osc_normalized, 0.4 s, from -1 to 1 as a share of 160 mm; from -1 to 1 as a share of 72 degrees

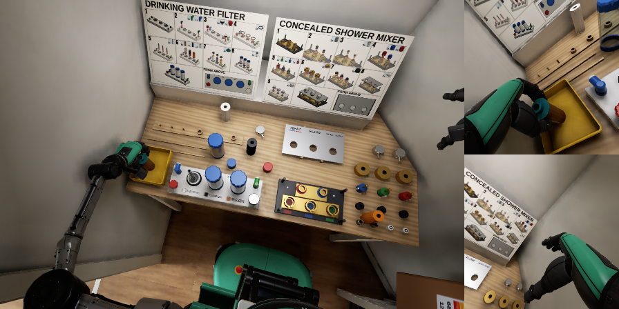R 585 -208 465, 21 0 -98, 98 0 21, 96, tips 15 -12 123, 21 106 124, 4 106 125, -13 107 122, -28 104 102. L 404 593 91, 0 -2 -100, -100 -7 0, 32, tips 15 -20 124, 24 -68 125, 6 -67 125, -10 -43 56, -22 -41 51. Base. Camera 204 191 1023, 30 9 -95, 25 -97 -1

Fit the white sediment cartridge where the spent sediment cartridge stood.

[0.000, 0.000, 0.000, 0.000, 0.000, 0.000, -1.00, 0.000, 0.000, 0.000, 0.000, 0.000, 0.000, 0.000, 0.000, 0.000, 0.000, 0.000, 0.000, 0.000, 0.000, 0.000, 0.000, 0.000, 0.000, 0.000, 0.000, 0.000, -0.17, -0.001, 0.068, 0.000, -0.002, -0.087, 0.000, 0.000, -0.093, 0.001, 0.001, 0.018, 0.030, 0.000, 0.008, 0.017, 0.000, 0.000, 0.000]
